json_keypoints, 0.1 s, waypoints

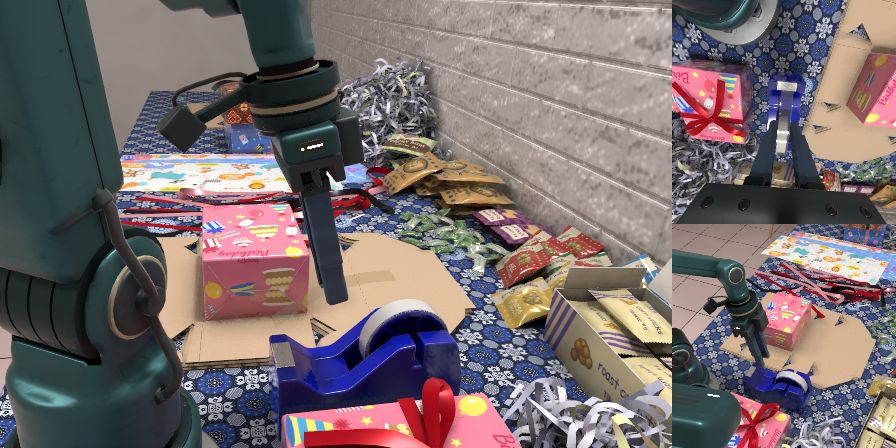R 186 -44 140, 16 -16 -97, 69 72 0, 18. Camera -147 -245 356, 79 47 -39, 53 -85 5
{"arm": {"points": [166.9, -24.9, 256.5, 173.3, -57.8, 139.7, 199.3, -30.5, 139.6]}}

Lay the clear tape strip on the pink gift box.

{"arm": {"points": [171.6, -17.3, 258.6, 180.3, -47.3, 141.7, 202.4, -23.9, 141.7]}}
